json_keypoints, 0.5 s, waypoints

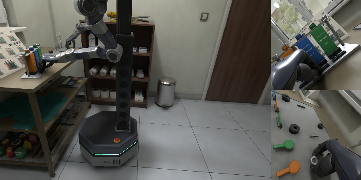R 445 -573 783, 0 0 -100, 82 57 0, 22, tips 15 28 124, 24 64 125, 6 65 125, -10 41 62, -21 39 56. L 438 51 790, 58 -2 -82, -82 2 -58, 0, tips 12 -48 121, 21 -48 125, 4 -53 127, -12 -47 121, -28 -49 110. Base. Camera -144 1173 1199, -5 -89 -45, -100 3 5
{"right": {"points": [445.2, -573.0, 902.6, 428.4, -584.9, 782.5, 462.5, -561.2, 782.6], "thumb": [14.9, 28.1, 124.0], "index": [24.1, 64.3, 125.2], "middle": [6.4, 64.9, 124.8], "ring": [-9.7, 40.5, 62.4], "little": [-21.0, 39.5, 56.2]}, "left": {"points": [369.4, 53.3, 887.9, 430.2, 51.1, 784.0, 446.6, 50.7, 795.5], "thumb": [11.5, -48.4, 121.4], "index": [21.1, -48.2, 125.0], "middle": [3.6, -53.1, 127.1], "ring": [-12.3, -46.7, 120.7], "little": [-28.0, -49.3, 109.5]}, "base": [0.0, 0.0, 0.000]}

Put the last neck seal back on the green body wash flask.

{"right": {"points": [445.8, -569.8, 919.1, 435.0, -577.4, 799.0, 456.9, -562.2, 799.1], "thumb": [15.2, 31.1, 123.4], "index": [23.9, 62.5, 124.7], "middle": [6.3, 63.5, 124.3], "ring": [-9.7, 40.6, 61.5], "little": [-20.6, 39.5, 56.0]}, "left": {"points": [369.2, 53.1, 884.9, 429.5, 51.0, 780.7, 445.9, 50.6, 792.1], "thumb": [15.5, -47.1, 122.3], "index": [20.9, -43.4, 123.7], "middle": [4.0, -46.9, 124.2], "ring": [-12.3, -46.7, 121.7], "little": [-28.0, -49.2, 109.5]}, "base": [0.0, -0.1, 0.000]}
